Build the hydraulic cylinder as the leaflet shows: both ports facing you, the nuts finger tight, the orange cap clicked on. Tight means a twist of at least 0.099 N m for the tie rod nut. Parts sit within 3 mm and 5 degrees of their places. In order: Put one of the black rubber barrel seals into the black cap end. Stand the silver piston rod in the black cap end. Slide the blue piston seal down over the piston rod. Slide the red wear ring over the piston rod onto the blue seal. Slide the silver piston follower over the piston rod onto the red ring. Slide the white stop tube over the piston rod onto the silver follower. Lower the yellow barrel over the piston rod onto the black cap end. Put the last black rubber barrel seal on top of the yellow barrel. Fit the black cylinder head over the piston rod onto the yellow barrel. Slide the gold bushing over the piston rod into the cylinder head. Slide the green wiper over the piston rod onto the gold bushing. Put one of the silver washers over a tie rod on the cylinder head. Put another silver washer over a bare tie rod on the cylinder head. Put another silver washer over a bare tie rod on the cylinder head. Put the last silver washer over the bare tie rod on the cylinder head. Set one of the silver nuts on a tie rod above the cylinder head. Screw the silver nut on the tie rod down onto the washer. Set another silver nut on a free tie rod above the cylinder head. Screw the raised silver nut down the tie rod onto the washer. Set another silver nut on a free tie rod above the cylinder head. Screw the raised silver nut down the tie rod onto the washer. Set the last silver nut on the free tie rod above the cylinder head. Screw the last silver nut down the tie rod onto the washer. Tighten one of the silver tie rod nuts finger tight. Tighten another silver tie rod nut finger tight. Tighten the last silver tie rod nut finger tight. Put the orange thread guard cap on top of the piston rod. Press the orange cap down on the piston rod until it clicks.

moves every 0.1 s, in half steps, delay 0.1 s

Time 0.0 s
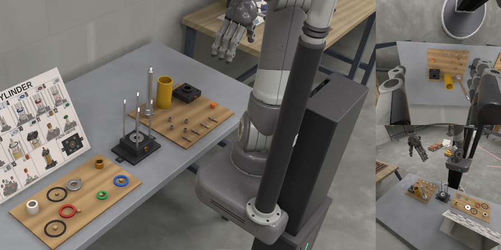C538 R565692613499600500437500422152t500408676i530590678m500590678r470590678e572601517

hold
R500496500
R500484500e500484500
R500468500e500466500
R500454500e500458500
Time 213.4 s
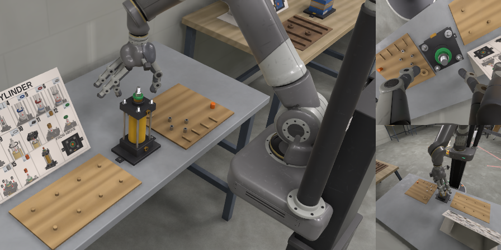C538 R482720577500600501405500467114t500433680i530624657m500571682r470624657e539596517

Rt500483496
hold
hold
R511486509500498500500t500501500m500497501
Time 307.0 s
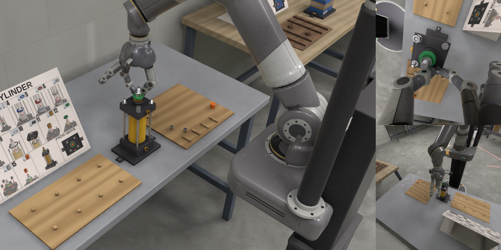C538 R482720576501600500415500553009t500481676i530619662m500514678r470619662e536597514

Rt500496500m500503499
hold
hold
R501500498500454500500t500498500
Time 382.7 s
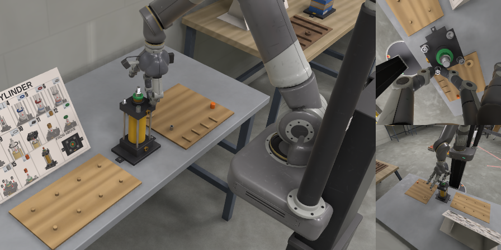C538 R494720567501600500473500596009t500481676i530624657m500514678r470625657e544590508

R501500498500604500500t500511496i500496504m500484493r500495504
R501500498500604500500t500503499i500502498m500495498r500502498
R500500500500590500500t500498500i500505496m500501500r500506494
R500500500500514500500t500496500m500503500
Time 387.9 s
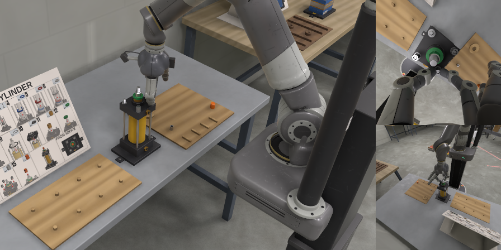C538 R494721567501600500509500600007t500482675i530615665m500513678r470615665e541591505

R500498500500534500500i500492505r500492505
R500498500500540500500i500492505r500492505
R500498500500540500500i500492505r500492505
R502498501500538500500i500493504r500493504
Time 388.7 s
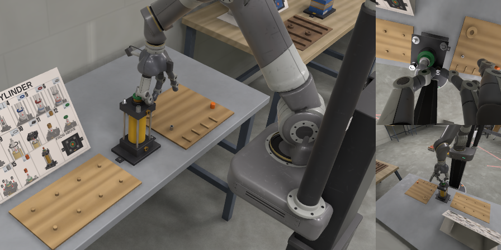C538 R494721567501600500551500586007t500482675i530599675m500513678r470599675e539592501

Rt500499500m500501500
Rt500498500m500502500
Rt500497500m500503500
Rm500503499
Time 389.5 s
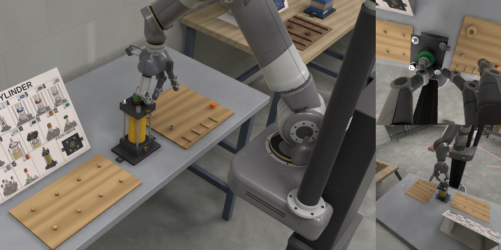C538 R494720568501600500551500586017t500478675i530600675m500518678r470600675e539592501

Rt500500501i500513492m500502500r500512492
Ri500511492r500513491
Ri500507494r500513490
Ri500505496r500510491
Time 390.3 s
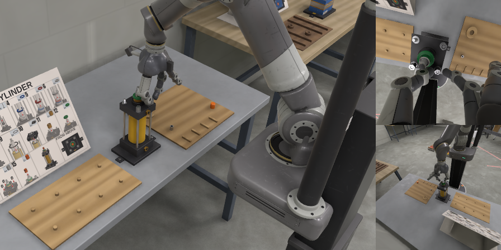C538 R494720567501600500546500589019t500477676i530619662m500520678r470620661e539592501

R499500502499420502500r500505496
R500500500499418502500i500503497r500503497
R500500500500418500500i500503497
R498498499500418500500i500503497r500505496
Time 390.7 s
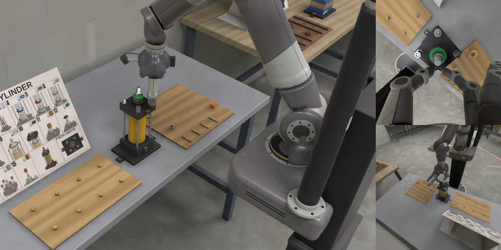C538 R494721567501600500486500599019t500477676i530620661m500520678r470619662e543590506

R497498500500418500500r500503497
R500500500500426500500i500503497
R500500500500456500500i500503497r500505496
R500500500500486500500i500506494r500509492
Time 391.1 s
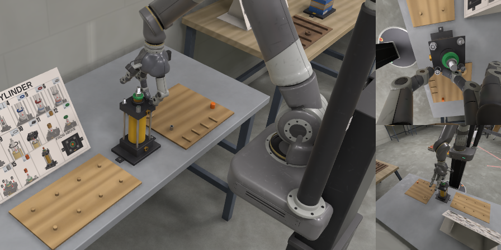C538 R494720567501600501433500575019t500477676i530618663m500520678r470617664e546589510

hold
Rt500505500m500496500r500504496
hold
Rt500506500m500496500
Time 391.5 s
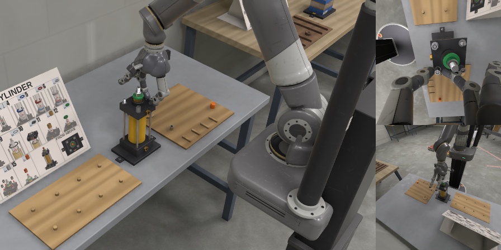C538 R494720567500600501432500573015t500479676i530619662m500518678r470623659e546589511

Rt500500499m500495500
Rt500499499
Rm500495500
Rt500506498i500505495m500496498r500504497
Rt500512497i500502498m500489495r500501499
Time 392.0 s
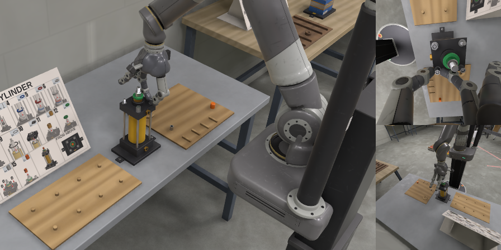C538 R494720567500600501432500573010t500479676i530619662m500513678r470621661e546589511

Rt500516494i500498501m500482491r500496503
Rt500515494i500495504m500481490r500492506
Rt500515494i500495504m500480490r500492506
Ri500497502m500480491r500492506
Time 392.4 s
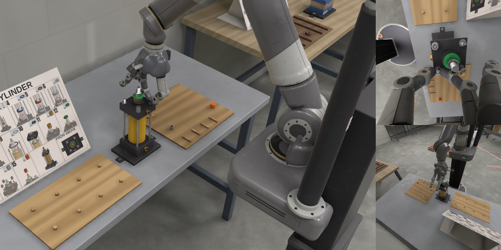C538 R494721567500600501432500573007t500482676i530612668m500513677r470616664e546589511

R500498500500502500500i500498502r500492505
R500498500500518500500i500498501r500492505
R500498500500534500500i500498501r500492505
R502500501500540500500r500492505
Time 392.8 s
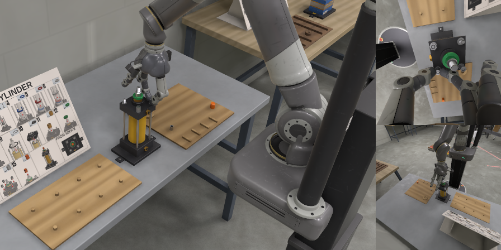C538 R494721567500600501439500579007t500482676i530607671m500513677r470607670e546589510

R502500501500540500500r500492504e487504487
R500498500500538500500
R500500500500534500500
R502500501500520500500m500479490r500496501
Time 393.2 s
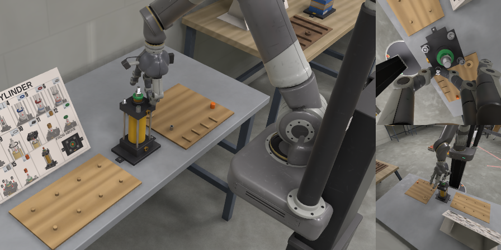C538 R494720567500600500465500594008t500482676i530603673m500514678r470598675e544590508

Rt500511496i500504498m500484493r500498501
Rt500504499i500502499m500494498r500501500
Rt500499500i500499500m500501500
Rt500498500i500498501m500502500
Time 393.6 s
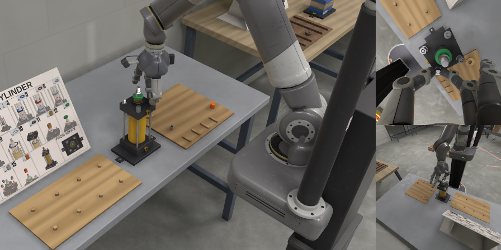C538 R494720567500600500470500595010t500481676i530605672m500515678r470597675e544590507

Rt500497500m500503500
Rt500497500i500497502
Ri500501500m500503500r500503498
Ri500507496m500503500r500508496
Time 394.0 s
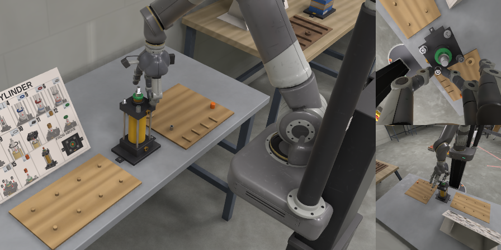C538 R494720567501600500470500595016t500478676i530602674m500518678r470598675e544590507

Ri500514490r500516490
Ri500511492r500516490
Ri500515489r500516489
Ri500513490r500512491
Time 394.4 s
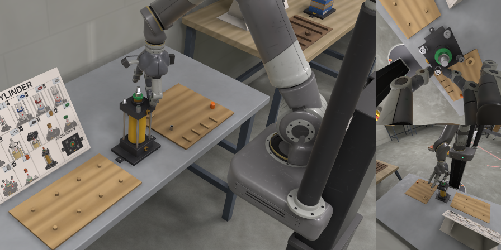C538 R494720567501600500470500595019t500477676i530610669m500520678r470614665e544590507

Ri500510492r500507494
Rr500503497
Ri500504496r500502498
Rr500504496
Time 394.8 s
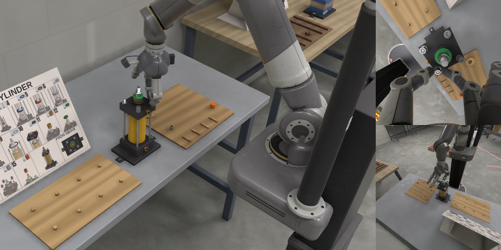C538 R494720567501600500470500595019t500477676i530621660m500520678r470621660e544590507

Ri500503497
R500498500
R500484500r500505496
R502470504500498500500m500501500
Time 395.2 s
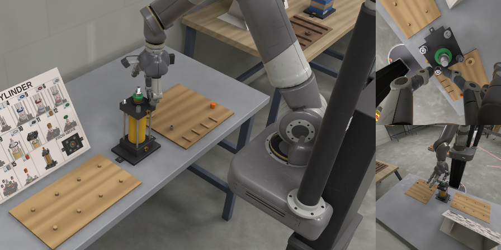C538 R494720567501600500470500595019t500477676i530624657m500520678r470621660e544590507

R515478523500484500500r500503497
R530496545500468500500t500499500
R541520561500456500500
R547536569500450500500m500501500
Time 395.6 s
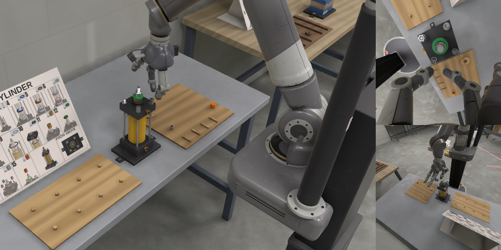C538 R498717574500600501454500589020t500477676i530624657m500521678r470625657e547588509

R547548566502446501500
R545556562502446501500t500499500m500501500
R540568553502446501500
R532578544503446503500t500499500m500501500
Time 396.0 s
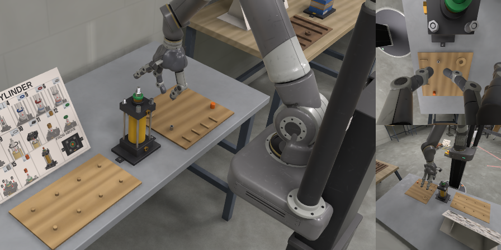C538 R509729588500600501422499562022t500476676i530624657m500522678r470625656e547593522

R523588529503450503500
R515592517502454501500t500499500m500501500
R507590508502458501500
R503582503502464501500
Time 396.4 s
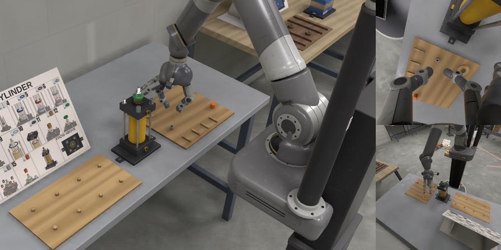C538 R513749594499600501404498528024t500475676i530624657m500523678r470625656e545602537

R501562498502474501500
R498540499500484503500
R500522500500492503500
R501508498502496501500
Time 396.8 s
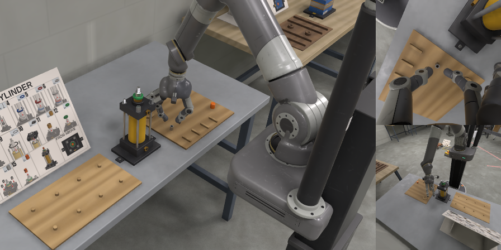C538 R513761594497600501401497511024t500475676i530624657m500523679r470625656e544610546

R501502498
hold
hold
hold
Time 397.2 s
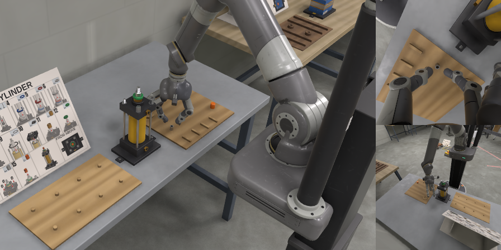C538 R514762594497600501400497509024t500475676i530624657m500523679r470625656e544610546

hold
R500518500500498500500
R500536500500496500500
R500536503
R500526500
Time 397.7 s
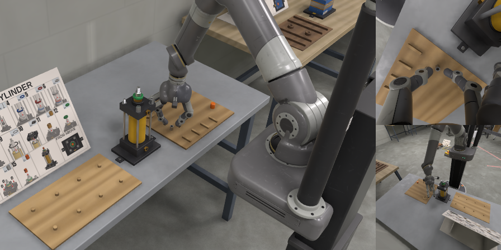C538 R514766594497600501400497508024t500475676i530625657m500523679r470625656e543613548

R500512497
hold
hold
Rt500505500m500495500
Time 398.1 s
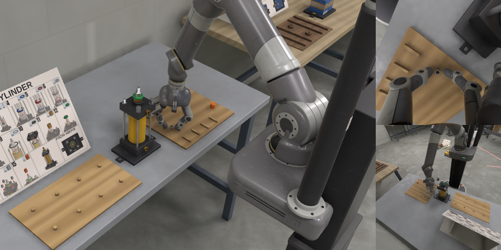C538 R514769594497600501400497508024t500475676i530625657m500523679r470625656e542615550

Rt500506500m500494500
Rm500494500
Rt500506500m500494500
Rt500506500m500494500
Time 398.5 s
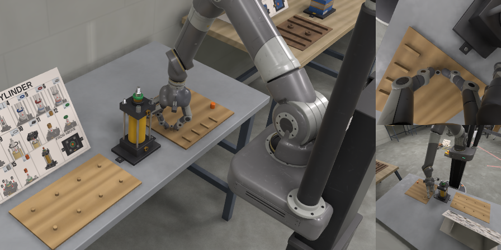C538 R514769594497600501400497508014t500480676i530625657m500517679r470625656e542615550

Rt500506500m500494500
Rt500503499i500500501m500495498r500499501
R500502500t500505497i500495504m500489495r500495505
Rt500509495i500493506m500484492r500493506
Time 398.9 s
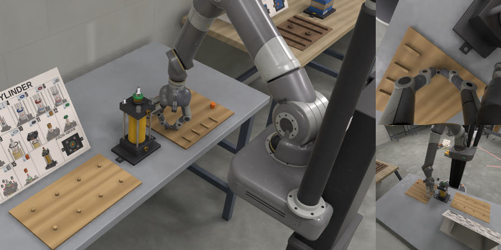C538 R514769594497600501400497508009t500483677i530625656m500515679r470625657e542615550

Ri500490508r500493506
Rt500511496i500493505m500485493r500492506
Ri500496503m500485494r500492506
Ri500499501r500492506
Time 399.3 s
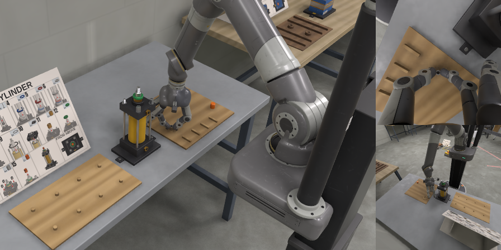C538 R514769594497600501400497508007t500483676i530609670m500514678r470615665e542615550

Ri500501499r500492505
Rt500510496r500492505
R500496500r500493504
R502480501500502500500i500496502r500493504
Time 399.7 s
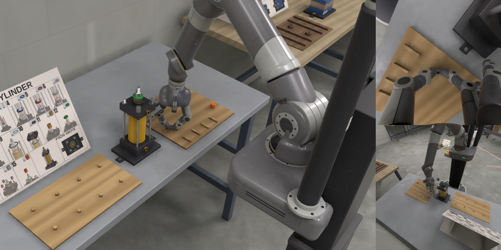C538 R514769594497600501400497508007t500483676i530608670m500514678r470606671e542615550

R502458501500504500500i500494503
R500428500500508500500e510456462
R498406499500510500500i500494503r500497501
R491398492500514500500i500494503m500484493
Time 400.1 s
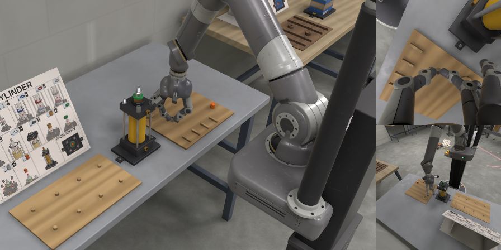C538 R514757594497600502401497512007t500483676i530603673m500514678r470600674e544609545

R480398486498516499500i500494503r500497501
R466404478498516499500i500495502r500497501
R454410468498516499500
R446416459498518499500
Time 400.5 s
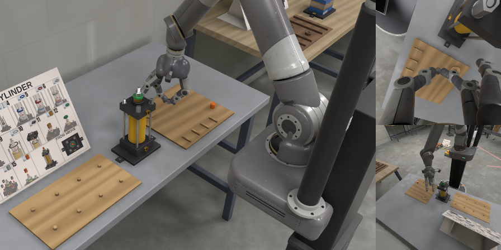C538 R508735590497600502403496524007t500483676i530596676m500514678r470596676e548597532

R440422457498518499500
R437424454498516499500
R436426456500516497500
R435426453498518499500
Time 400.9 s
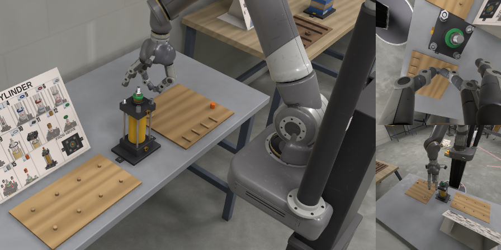C538 R495717580497600502407497536007t500483676i530595676m500514678r470595676e549591520

R435428453500518500500
R431438452500520500500
R428458449500522500500
R442514461498522499500
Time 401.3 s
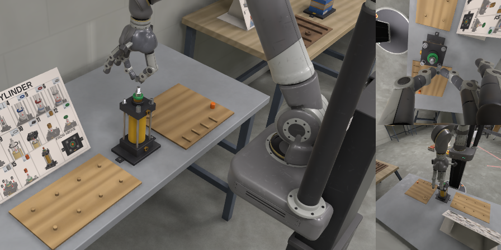C538 R479702570498600503414496551007t500483676i530595676m500514678r470595676e549588511

R462564474498520499500
R482570491499512502500
R497550497500506503500
R503526500
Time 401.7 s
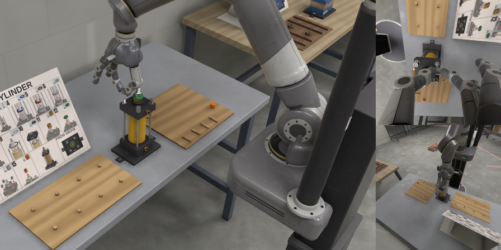C538 R472713565499600503421498561007t500483676i530595676m500514678r470595676e540593511

R503510500
R502504501500500500500
hold
R500500500
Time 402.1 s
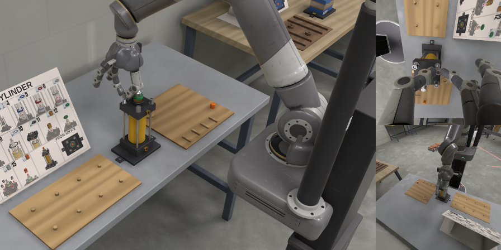C538 R472716565499600503421497562007t500483676i530595676m500514678r470595676e539593511

hold
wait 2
R501502498503500503500
R501506498505500504500
R503508497
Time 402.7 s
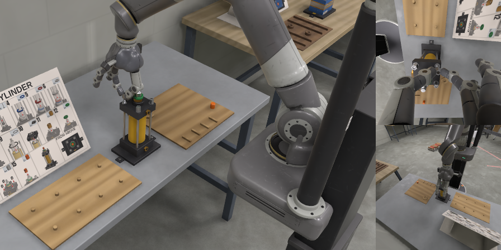C538 R472716564497600504421495561007t500483676i530595676m500514678r470595676e540593511

R501510498
R500510500
R500510500
R500510500
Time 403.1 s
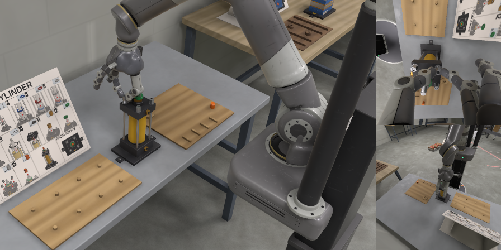C538 R472718564497600505421495561007t500483676i530595676m500514678r470595676e539593511

R500508500
R500504500
hold
R500502500
hold
Rm500483493
R499502502495508496500t500511496m500482492e487510500
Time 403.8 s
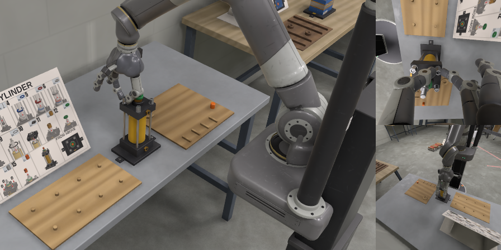C538 R472719564497600505421495561007t500483676i530595676m500514678r470595676e539594511

R497502503491522492500
R497502503494552495500m500481492
R500502503498582499500
R502500501500598500500
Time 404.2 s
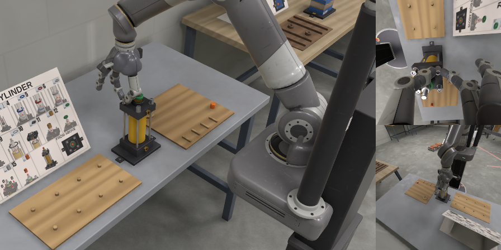C538 R472719564501600501436500577007t500483676i530595676m500513678r470595676e535596511

R502500501500600500500
R503502500500598500500
R503502500500598500500
R503502500500600500500
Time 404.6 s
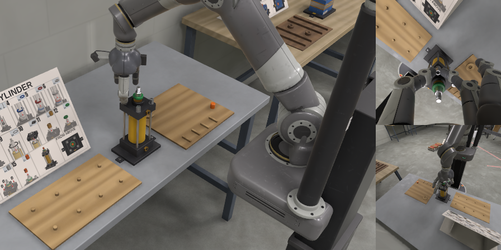C538 R472719565501600500507500600007t500483676i530595676m500513678r470595676e532598505

R503502500500594500500t500509497m500487495e477514468
R503500500500558500500t500503499m500495499
Rt500499500m500501500
Rt500498500m500502500
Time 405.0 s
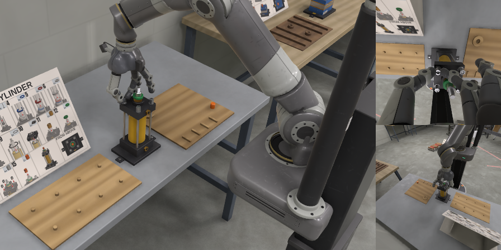C538 R472719565501600500565500576008t500482676i530595676m500514678r470595676e528600499

Rt500497500m500503500
Rt500496500m500504500
hold
Rt500499500i500509496m500503500r500508496
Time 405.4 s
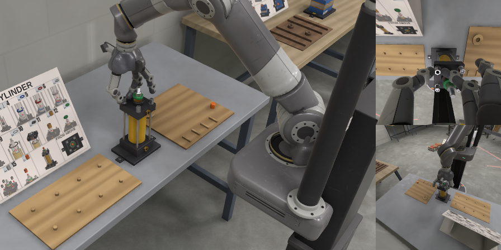C538 R473720565501600500566500576014t500479676i530595676m500517678r470595676e528600499

Ri500517491r500517491
Ri500517490r500517490
Ri500516489r500516489
R500502500i500514489r500514490
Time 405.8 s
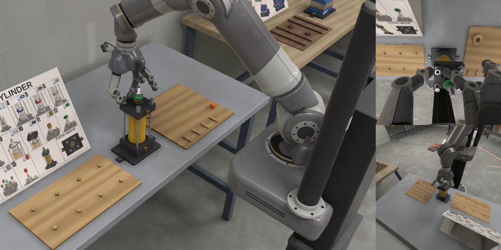C538 R473720565501600500565500576019t500477677i530609669m500520678r470609669e528600499

Ri500511492
Rr500506495
R500500500i500503498
Rr500502498
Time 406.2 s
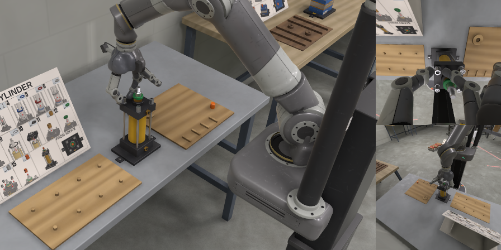C538 R473720565501600500565500576019t500477677i530624657m500520678r470622659e528600499

Rr500503497
R500500500500494500500
R500500500500456500500
R499500502500414500500i500501499
R500500503500398500500
